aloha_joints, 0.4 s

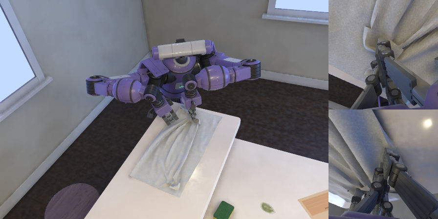R joints 99 108 -54 136 -55 72 144, 391 -180 29, 0 37 -93, -100 0 0, 0. L joints 131 46 -73 117 -70 93 98, 408 -58 27, 0 5 -100, -5 -100 -5, 0. Torso joints 414. Camera 1471 -482 1111, -73 18 -66, 32 94 -10
[2.285, 0.804, -1.276, 2.047, -1.224, 1.616, 1.708, 0.00, 1.730, 1.886, -0.935, 2.374, -0.960, 1.258, 2.506, 0.00, 0.414]

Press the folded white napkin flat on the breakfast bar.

[2.273, 0.835, -1.275, 2.047, -1.232, 1.623, 1.675, 0.10, 1.724, 1.886, -0.940, 2.373, -0.962, 1.250, 2.500, 0.00, 0.413]
